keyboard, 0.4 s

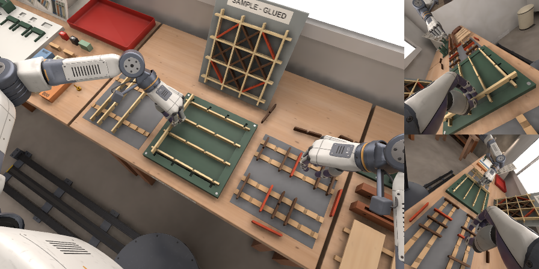R 247 602 191, 0 100 0, -86 0 51, 7, tips 15 31 124, 16 62 125, 6 44 74, -10 40 66, -21 39 59. L -132 691 398, 4 100 -8, -85 8 52, 1, tips 14 -38 124, 23 -54 126, 5 -54 125, -9 -41 59, -21 -38 54. Camera 740, -5 89 45, 100 5 0

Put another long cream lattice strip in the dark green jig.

L> f7 x1
